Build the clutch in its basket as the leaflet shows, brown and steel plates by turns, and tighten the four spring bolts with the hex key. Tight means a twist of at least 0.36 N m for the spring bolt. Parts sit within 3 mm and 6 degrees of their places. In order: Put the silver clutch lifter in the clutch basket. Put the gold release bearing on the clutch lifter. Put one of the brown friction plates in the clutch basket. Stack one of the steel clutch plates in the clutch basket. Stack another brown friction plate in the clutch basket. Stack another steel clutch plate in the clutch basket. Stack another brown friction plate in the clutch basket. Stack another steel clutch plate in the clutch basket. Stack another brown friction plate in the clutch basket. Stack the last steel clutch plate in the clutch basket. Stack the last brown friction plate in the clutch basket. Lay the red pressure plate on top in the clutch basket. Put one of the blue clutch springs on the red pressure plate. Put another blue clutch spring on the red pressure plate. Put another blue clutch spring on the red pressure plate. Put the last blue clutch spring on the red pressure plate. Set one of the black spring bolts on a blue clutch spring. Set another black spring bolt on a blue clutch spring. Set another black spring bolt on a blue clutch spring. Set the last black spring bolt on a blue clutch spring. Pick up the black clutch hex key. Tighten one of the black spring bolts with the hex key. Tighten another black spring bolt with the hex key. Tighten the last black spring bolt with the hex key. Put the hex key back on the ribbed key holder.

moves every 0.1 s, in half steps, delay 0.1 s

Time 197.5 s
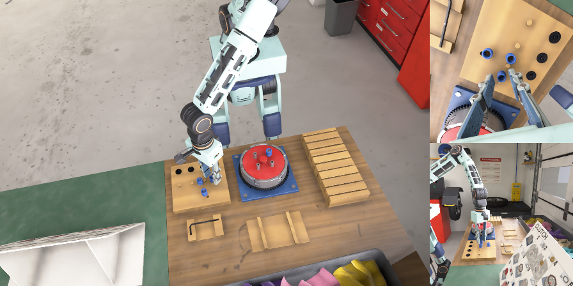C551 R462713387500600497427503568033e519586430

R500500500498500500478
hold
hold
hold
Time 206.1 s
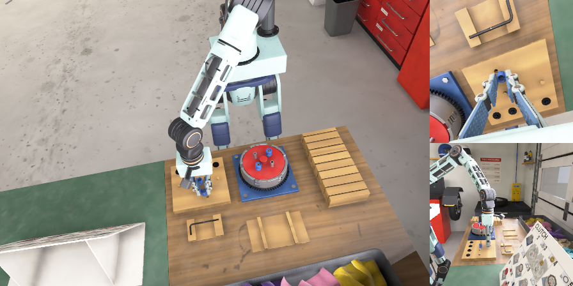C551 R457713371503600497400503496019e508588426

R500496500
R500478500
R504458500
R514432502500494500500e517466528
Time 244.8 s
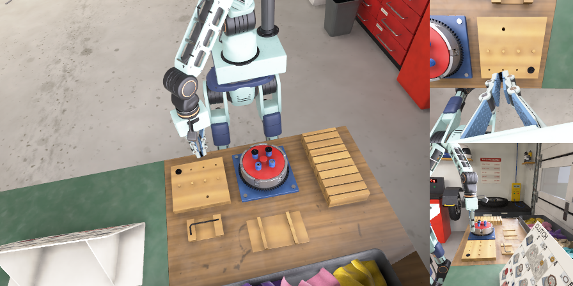C551 R459691393504600498409503459008e506565449

R572494488500458500500
R576492488500452500500
R578492488500450500500
R578492488500452498500e522494517
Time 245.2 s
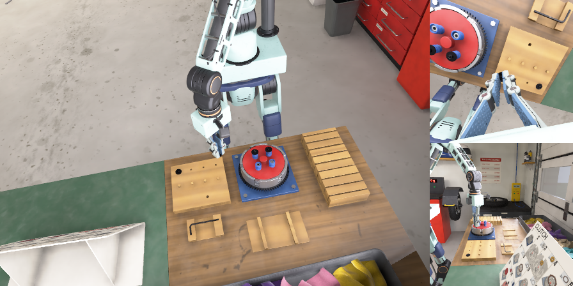C551 R477690390503600500428502431008e510563454

R578492488500452498500
R580492488500452500500
R580492488500452500500
R580494488500452498500
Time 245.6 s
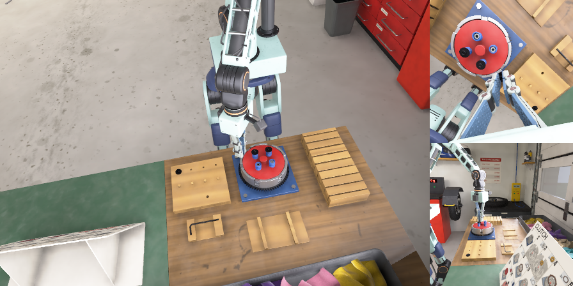C551 R496688388503600501458502409008e515561457

R576494488500454498500
R572494490500456500500
R560494491500462500500
R548500493500470498500
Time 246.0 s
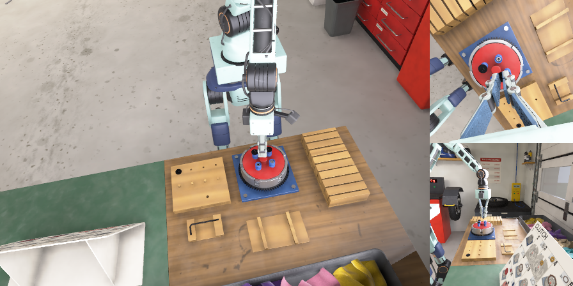C551 R514687386502600502491503400008e518561459

R530514495500482498500
R516528496500490500500
R506528498
R500518500
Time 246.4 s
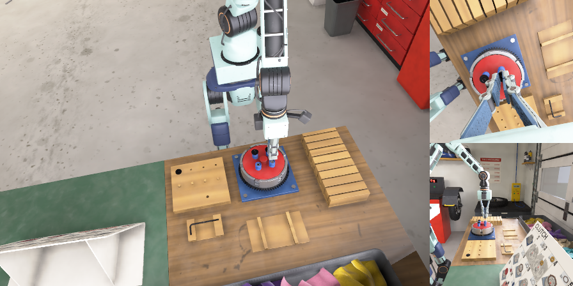C551 R520690385502600503504503400008e520563457

R498508502
R500502500
hold
hold
R500504500
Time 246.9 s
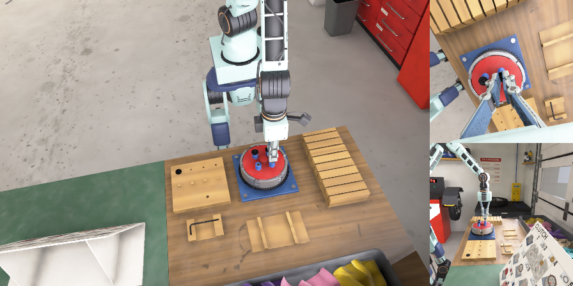C551 R520692385502600503504503400008e520564456

R500508498
R500508498e508504496
R498506500
R500510502
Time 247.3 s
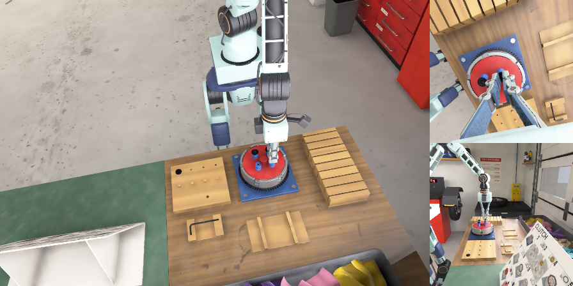C551 R520693385503600503503503400008e521564455

R500516500
hold
R498506500
hold
hold
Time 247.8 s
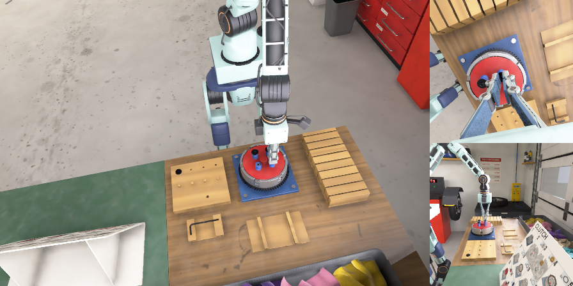C551 R521695385503600503503503400008e521565454

R498504500
R498504500500508500500
R498504500500546500500
R498504500500586500500
R498504500500608500500e538510503
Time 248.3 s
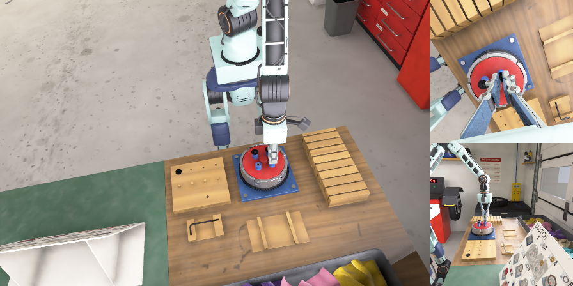C551 R520695385503600502490503401008e522565454

R498504500500612500500
R498504500500612502500
R498504500500610500500
R500504500500592500500e536516503
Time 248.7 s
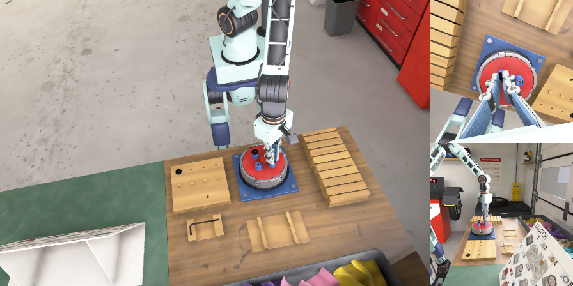C551 R516695384504600499420503440008e530567455

R500502500502574500500
R500502500500548500500
R500502500500528500515
R500502500500512500512
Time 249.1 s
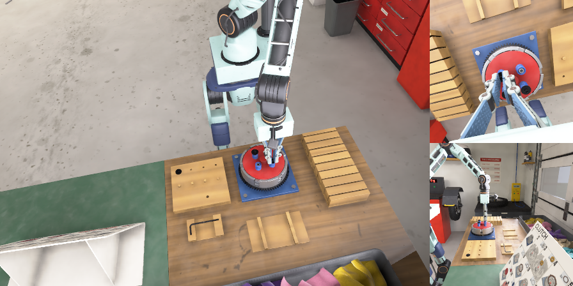C551 R514695385503600497400503491008e535570455

hold
hold
R500500500
R496484502
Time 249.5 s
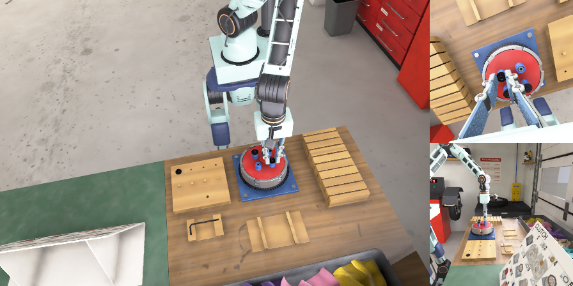C551 R514695385503600497400503496019e536570455

R484468502500494500500
R450470507500480500500
R416484512500466500500
R392494513502456500500e444484487
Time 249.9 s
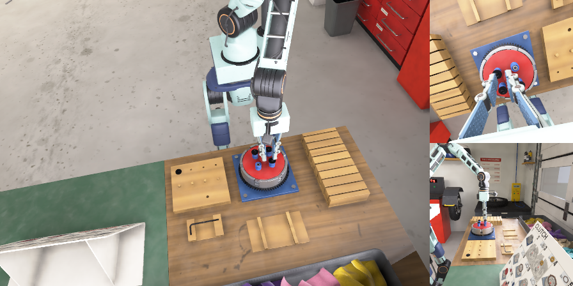C551 R509690386503600497401503489020e532567457

R382496513500452500500e442490483
R380500513500452502500
R380502513500452502500
R378502513500450502500
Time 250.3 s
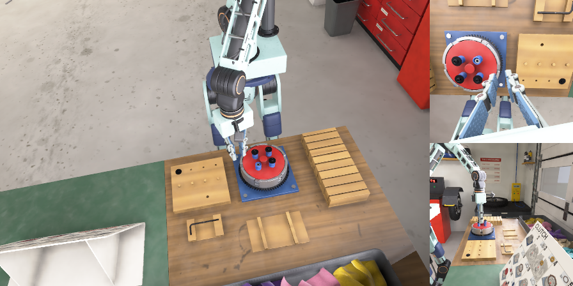C551 R485689388504600499410503456020e519564454

R378500513500450500500
R378498513500452500500
R380498511500452502500e438510481
R386510511500454502500e441518477
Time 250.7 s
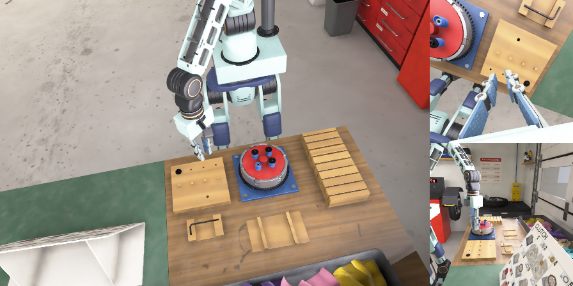C551 R460689391505600500432503426020e503564450

R398528512500458502500e439524473
R424550510500468502500e447530469
R456564505498482502500e461532467
R482560502498492502500
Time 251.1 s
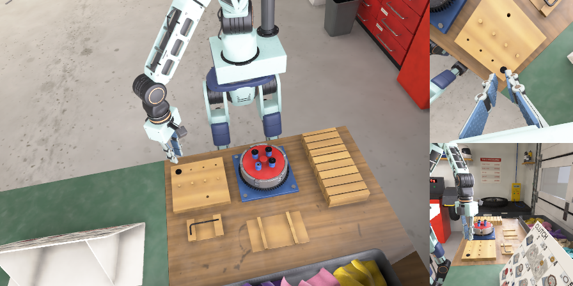C551 R440695393504600502458503409020e490570444

R494544502
R498528500
R500518500
hold
